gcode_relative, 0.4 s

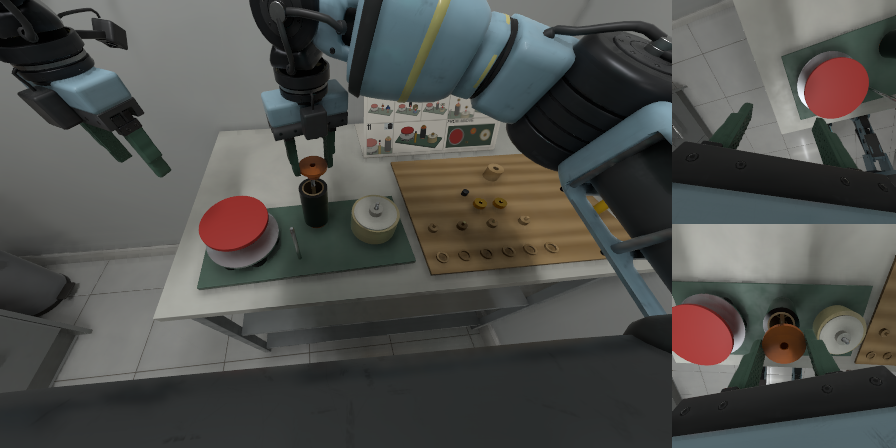R 527 11 184, 0 0 -100, 30 -95 1, 50. L 509 274 223, 0 0 -100, -47 -88 0, 76. Base. Head -5 54. Camera 204 -5 446, 58 -5 -81, -8 -100 0

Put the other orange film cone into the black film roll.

T1 G91 G1 X0.2 Y3.0 Z-3.0 A0.2 B0.1 C0.2 S43.1
